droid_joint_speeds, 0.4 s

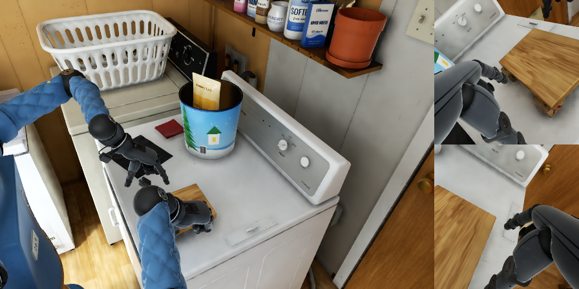R joints 99 47 -88 124 -124 83 -93, 516 -159 91, 2 10 -99, 99 -10 1, 66, tips 17 -9 123, 29 102 125, 6 44 75, -13 40 67. L joints 102 36 -90 126 62 -77 80, 463 59 92, -7 -8 -99, -96 26 4, 71, tips 17 13 122, 29 -105 124, 6 -44 75, -13 -40 67. Torso joints 307. Camera 312 -605 782, 40 66 -64, 87 -49 3

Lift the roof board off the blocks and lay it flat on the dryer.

[-0.15, -0.06, -0.08, -0.01, -0.21, -0.05, 0.13, 0.32, 0.000, 0.000, 0.000, 0.000, 0.000, 0.000, 0.000, 0.000, 0.000, 0.000, 0.000, 0.000, -0.15, -0.07, -0.09, -0.02, -0.22, 0.04, 0.08, 0.26, 0.000, 0.000, 0.000, 0.000, 0.000, 0.000, 0.000, 0.000, 0.000, 0.000, 0.000, 0.000, 0.000]
